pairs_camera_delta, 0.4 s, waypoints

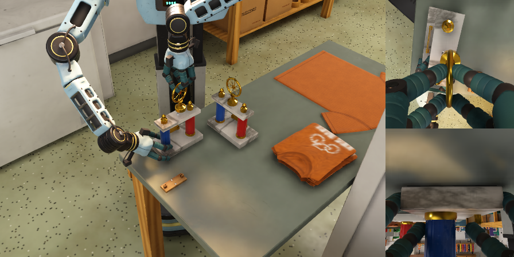R -111 59 1354, 60 12 79, -64 -52 57, 90, tips 19 -51 131, 19 56 130, -19 25 131, -19 -34 132. L -41 -135 1213, 0 74 67, 77 42 -47, 1, tips 19 8 130, 19 -9 131, -19 -9 131, -19 8 131. Base. Camera 985, 0 -74 -67

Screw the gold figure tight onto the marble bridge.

R: position x=-1 y=-1 z=+1 rotation rx=-0.1 ry=+0.2 rz=+0.1 grip=-14 thumb thumb_x=+0 thumb_y=+4 thumb_z=+1 index index_x=+0 index_y=-11 index_z=+2 middle middle_x=+0 middle_y=+20 middle_z=+1 ring ring_x=+0 ring_y=-11 ring_z=+0 | L: position x=-12 y=+2 z=+15 rotation rx=+0.0 ry=-7.0 rz=-6.5 grip=-1 thumb thumb_x=+0 thumb_y=-16 thumb_z=-8 index index_x=+0 index_y=+27 index_z=-17 middle middle_x=+0 middle_y=+26 middle_z=-16 ring ring_x=+0 ring_y=-25 ring_z=-17 | base forward=+0 left=+0 turn_left=+0.0
